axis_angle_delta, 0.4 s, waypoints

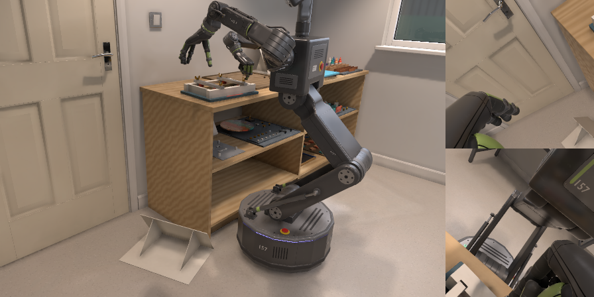R 343 -82 920, 0 -1 -100, -100 4 0, 0, tips 22 44 81, 17 48 125, 6 44 75, -10 40 66, -22 39 60. L 283 432 1057, 0 0 -100, -100 0 0, 96, tips 15 12 123, 21 -106 124, 4 -106 125, -13 -107 122, -28 -104 102. Base. Camera -586 1580 1254, 50 -78 -37, -83 -55 3

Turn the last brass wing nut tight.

right position: 0.6 2.0 -0.4; rotation: 0.07 -0.90 0.42 0.1; thumb: 0.0 0.0 0.0; index: 0.0 0.0 0.0; middle: 0.0 0.0 0.0; ring: 0.0 0.0 0.0; little: 0.0 0.0 0.1
left position: 0.0 0.0 0.0
base: 0.0 0.0 0.0
